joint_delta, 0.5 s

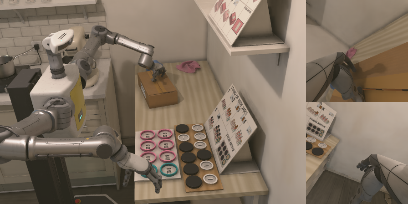R joints 83 123 -87 116 -87 48 -156, 446 -515 252, 0 0 -100, 99 -17 0, 104, tips 9 -10 133, 25 112 135, 6 113 135, -11 113 131. L joints 42 100 -58 104 -133 64 -103, 513 636 104, -4 25 -97, -72 -68 -15, 30, tips 14 -19 122, 17 -82 124, 6 -47 81, -11 -43 71. Torso joints 718. Base. Camera 539 -1391 1101, -3 86 -50, 100 1 -5

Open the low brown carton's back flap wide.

R500499500500500501500500t500500500i500500500m500500500r500500500 L462523506573354483686499t500500500i500500500m500501499r500500500 B500500500
